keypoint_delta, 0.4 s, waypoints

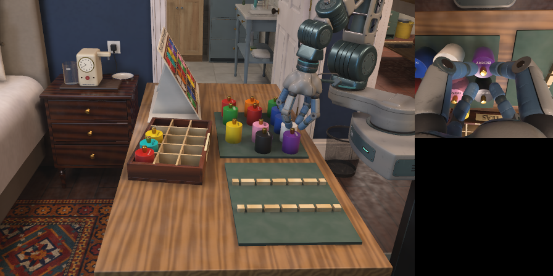R 272 477 1134, -10 99 0, -68 -7 -73, 33, tips 0 -26 158, 26 0 157, 0 26 157, -26 0 157. Base. Camera 585, 1 43 90, 100 -2 0

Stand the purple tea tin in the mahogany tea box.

R496521500497501496503501502t500500500i500500500m500500500r500500500 B500500500
